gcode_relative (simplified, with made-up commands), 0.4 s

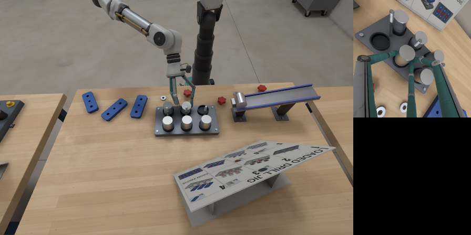R 573 -355 71, 62 -5 -78, 0 -100 6, 27, tips 0 -53 199, 4 -1 200, -3 -2 199. Base. Camera 1007 -473 679, -53 12 -84, 26 96 -3

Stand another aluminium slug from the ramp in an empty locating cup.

G91 G1 X-4.6 Y1.0 Z-5.2 A-0.4 B-4.1 C0.0 S58.8
